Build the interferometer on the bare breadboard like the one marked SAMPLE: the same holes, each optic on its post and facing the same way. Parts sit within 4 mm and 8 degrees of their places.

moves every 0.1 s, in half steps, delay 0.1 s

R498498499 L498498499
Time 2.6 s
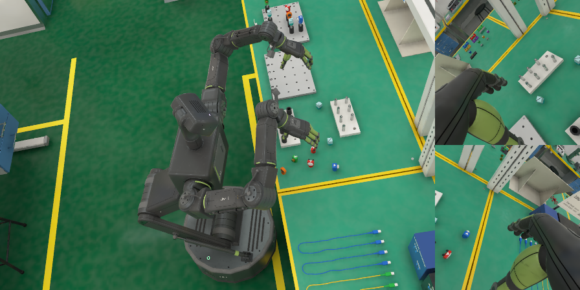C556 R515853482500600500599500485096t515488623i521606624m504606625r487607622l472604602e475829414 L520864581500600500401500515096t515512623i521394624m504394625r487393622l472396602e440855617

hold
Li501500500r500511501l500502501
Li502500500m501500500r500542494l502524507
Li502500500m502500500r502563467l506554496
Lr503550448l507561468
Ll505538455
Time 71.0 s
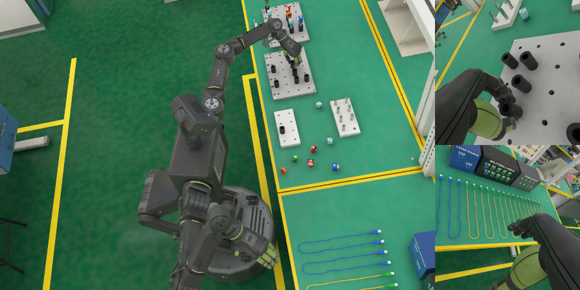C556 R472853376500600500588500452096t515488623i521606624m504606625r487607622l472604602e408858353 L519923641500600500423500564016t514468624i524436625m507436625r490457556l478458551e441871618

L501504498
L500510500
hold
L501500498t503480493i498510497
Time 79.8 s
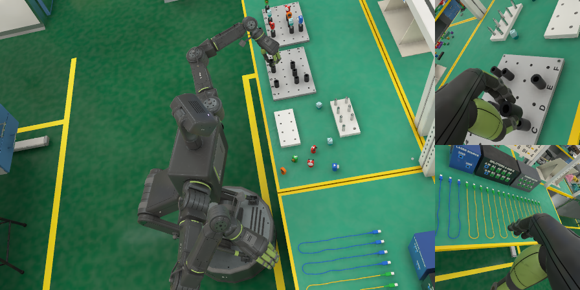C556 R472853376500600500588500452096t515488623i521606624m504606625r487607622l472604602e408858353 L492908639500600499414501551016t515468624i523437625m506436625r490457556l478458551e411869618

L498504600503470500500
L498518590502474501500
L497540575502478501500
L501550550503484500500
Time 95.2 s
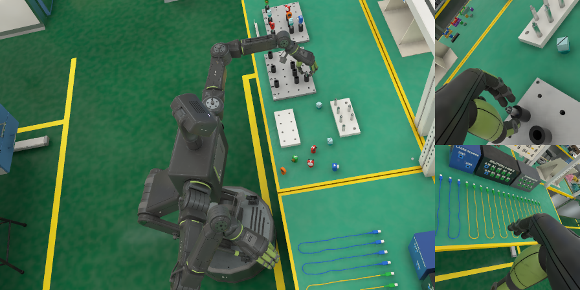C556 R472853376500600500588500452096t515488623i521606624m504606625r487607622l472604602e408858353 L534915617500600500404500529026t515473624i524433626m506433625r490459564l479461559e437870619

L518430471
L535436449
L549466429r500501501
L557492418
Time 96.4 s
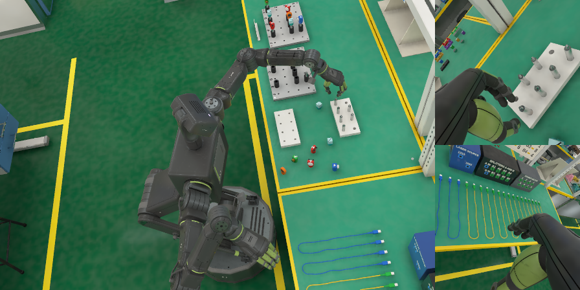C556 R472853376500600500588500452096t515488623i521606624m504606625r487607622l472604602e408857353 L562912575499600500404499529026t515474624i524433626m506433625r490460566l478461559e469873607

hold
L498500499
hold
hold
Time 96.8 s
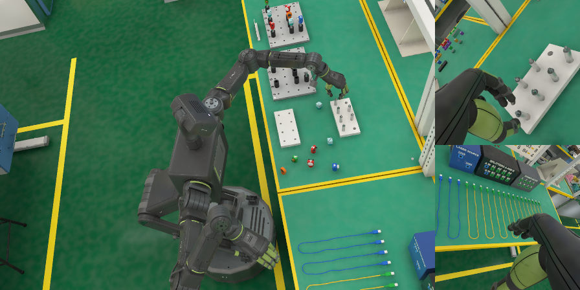C556 R472853376500600500588500452096t515488623i521606624m504606625r487607622l472604602e408857353 L563913574500600500404500529026t515474624i524433626m506433625r490460566l478461559e469874607

L499498502500502500500
L500500500
L500510500
L502522501
L500528503
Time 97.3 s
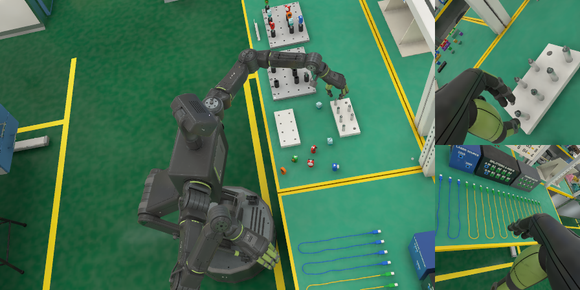C556 R472853376500600500588500452096t515488623i521606624m504606625r487607622l472604602e408857353 L563915574500600500405500530026t515474624i524433626m506433625r490460566l478461559e469874607

L500528503
L499526502
L498522499
L498512499
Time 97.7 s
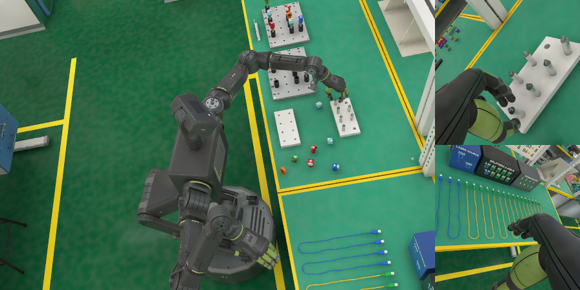C556 R472853376500600500588500452096t515488623i521606624m504606625r487607622l472604602e408857353 L563922575500600500405500530026t515474624i524433626m506433625r490460566l478461559e469876607

hold
hold
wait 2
Lt500495500i500506500m500504501
hold
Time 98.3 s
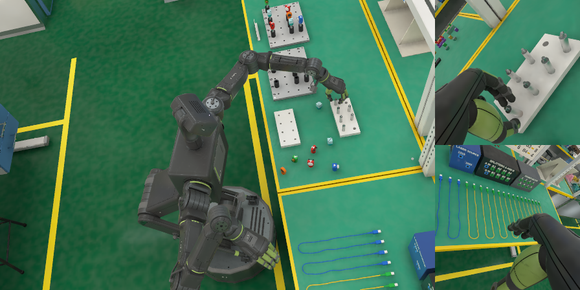C556 R472853376500600500588500452096t515488623i521606624m504606625r487607622l472604602e408857353 L563923574500600500405500530024t515473624i524434626m506433625r490460566l478461559e469876607

Li500506500m500505500
Lt500496500i500506500m500506500
Lt500496500i500505500m500506500
Lt500496500m500505500
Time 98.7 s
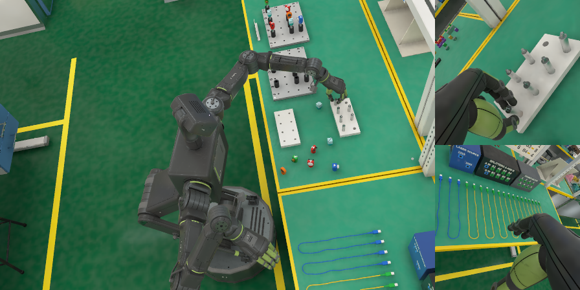C556 R472853376500600500588500452096t515488623i521606624m504606625r487607622l472604602e408857353 L563923574500600500405500530010t515467624i524442626m506441626r490460566l478461559e469876607

Lt500496500m500503500
Lt500499499i499503499m500501499
Lt500497499i499504499m500502499r500500498l501500498
Lr500500497
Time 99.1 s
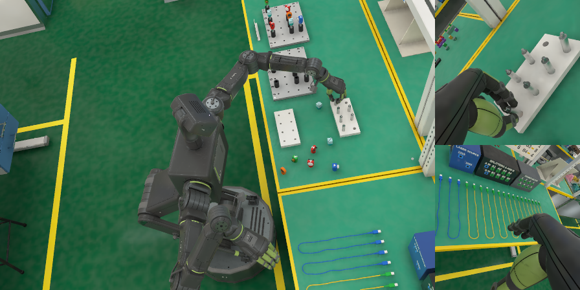C556 R472853376500600500588500452096t515488623i521606624m504606625r487607622l472604602e408857353 L563923574500600500405500530007t515466624i524444626m506443625r490460565l478461559e469876607

Lt501495499m500503499r500500497l501500497
Li500503499r500500497
Ll500499498
Lr500499498
Ll500499499
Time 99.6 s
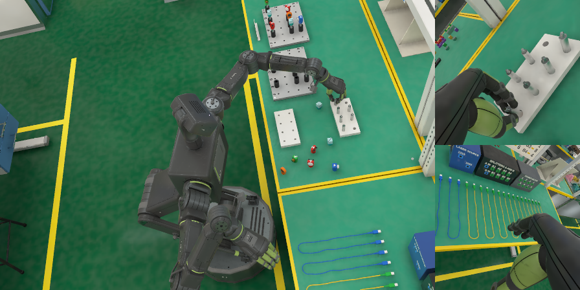C556 R472853376500600500588500452096t515488623i521606624m504606625r487607622l472604602e408857353 L563923574500600500405500530006t515465624i524445626m507444625r490459561l479460555e469876607

hold
hold
L499498502
hold
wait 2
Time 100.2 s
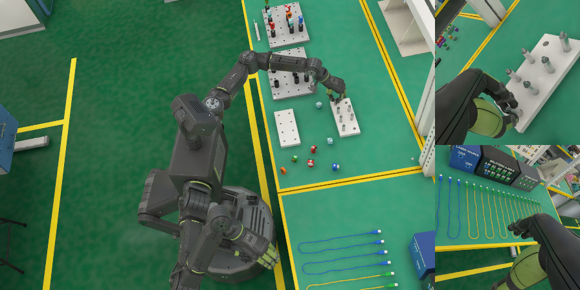C556 R472853376500600500588500452096t515488623i521606624m504606625r487607622l472604602e408857353 L563923575500600500405500530006t515465624i524445626m507444625r490459561l479460555e469876607

L497482500
L496464502e498484503
L491448509
L481438523
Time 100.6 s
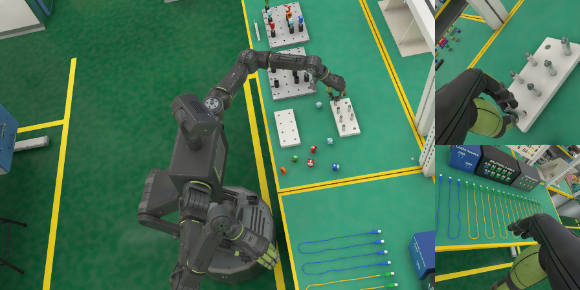C556 R472853376500600500588500452096t515488623i521606624m504606625r487607622l472604602e408858353 L562916576500600500404500530006t515465624i524445626m507444625r490459561l479460555e468874608

L464440546
L449450567
L441462578
L437472580
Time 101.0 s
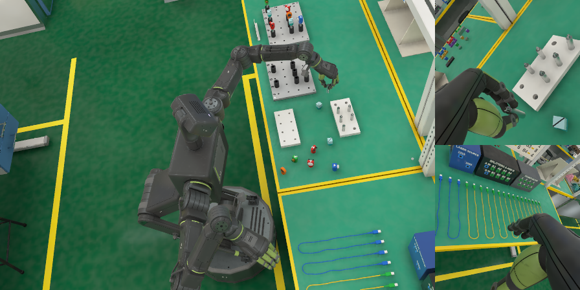C556 R472853376500600500588500452096t515488623i521606624m504606625r487607622l472604602e408858353 L552905589500600500404500530006t515465624i524445626m507444625r490459561l479460555e457871613

L435476582t500494499i499503499m500501500r500499499l500500499
L434476580t500494498
L434476580r500499499
L435478582m499503499r500500499
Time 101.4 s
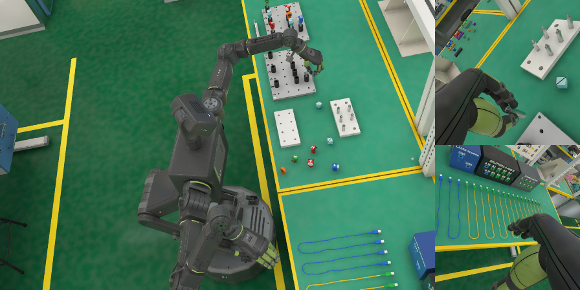C556 R472853376500600500588500452096t515488623i521606624m504606625r487607622l472604602e408858353 L537900607500600500404500530005t515464624i524445626m507443626r490458560l478460554e442870618

L437484580
L438492578
L445514569
L458538554
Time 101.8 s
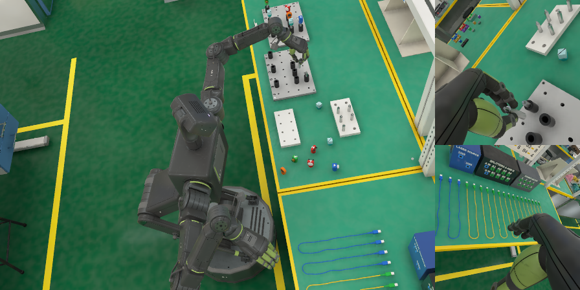C556 R472853376500600500588500452096t515488623i521606624m504606625r487607622l472604602e408858353 L523900624500600500405500530005t515464624i524445626m506444626r490458559l478460554e430869619

L478542531e476506502
L493534510t501495499i499504499l501499499
L500520500
Lr500500499
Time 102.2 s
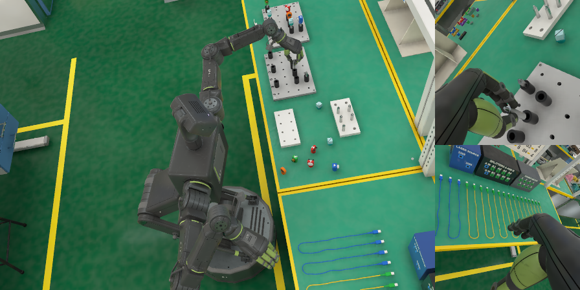C556 R472853376500600500588500452096t515488623i521606624m504606625r487607622l472604602e408858353 L520908628500600500405500530005t515465624i524445626m506444626r490458559l479459553e427870619

hold
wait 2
Li499503499
L502498497t501496499m500502499
L504498495r500500501l500500501
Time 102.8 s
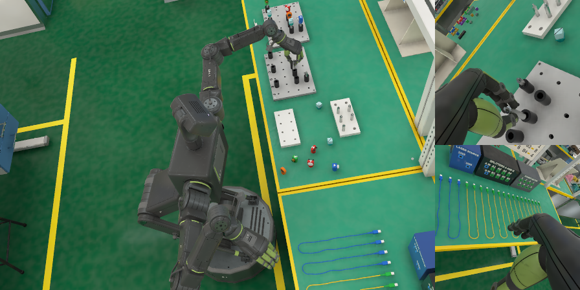C556 R472853376500600500588500452096t515488623i521606624m504606625r487607622l472604602e408858353 L520908628500600500404500530005t515465624i524445626m506444626r490458558l479459553e427870619

hold
hold
hold
L503504500
L503510500
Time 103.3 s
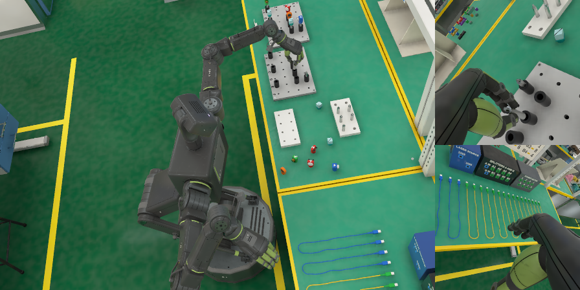C556 R472853376500600500588500452096t515488623i521606624m504606625r487607622l472604602e408858353 L520908628500600500405500530005t515465624i524445626m506444625r490458559l479459554e427870619

L503516500
L500516500
L500510500
hold
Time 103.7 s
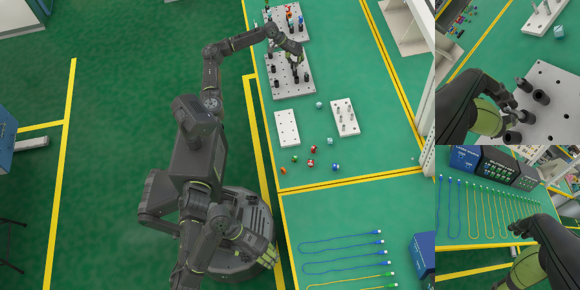C556 R472853376500600500588500452096t515488623i521606624m504606625r487607622l472604602e408858353 L521911628500600500405500530005t515465624i524445626m506444625r490458559l479459554e427870619

hold
hold
L501510498
L500524497
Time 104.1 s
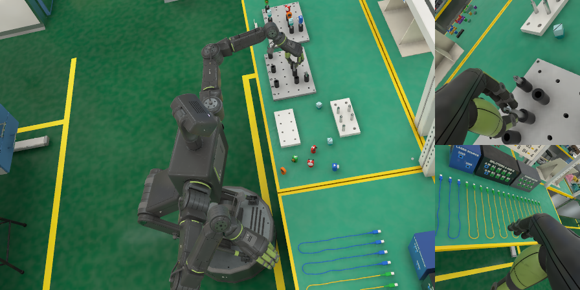C556 R472853376500600500588500452096t515488623i521606624m504606625r487607622l472604602e408858353 L521912628500600500405500530005t515465624i524445626m506444625r490458559l479459554e427870619

L500530497
L498526499t500495499m501501499l500501500
L500514500
L501502498
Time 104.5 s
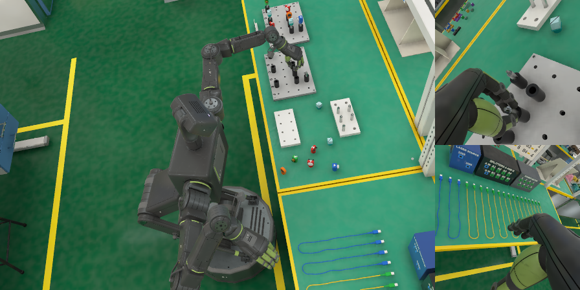C556 R472853376500600500588500452096t515488623i521606624m504606625r487607622l472604602e408858353 L520918628500600500405500530005t515465624i524445626m507444625r490458559l478460554e426870619

hold
hold
Lt500497499i500502499
Lt500499500i500501500m500501500
Lt500501500i500499500m500499500
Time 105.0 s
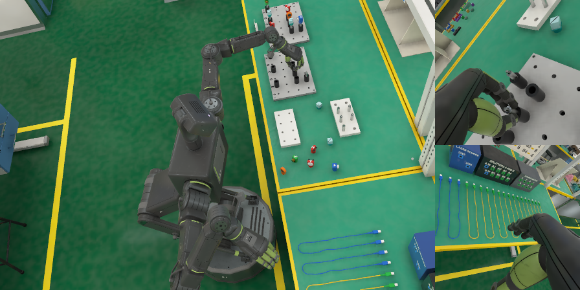C556 R472853376500600500588500452096t515488623i521606624m504606625r487607622l472604602e408858353 L520918628500600500404500530006t515465624i524445626m507443625r490458559l478460554e426870619

Lt500503500i500497500m500496500
Lt500505500i500495500m500494500
Lt500509500i500487500m500490500r500500502l500500502
Lt500506500i500490500m500493500r500500503l501502503
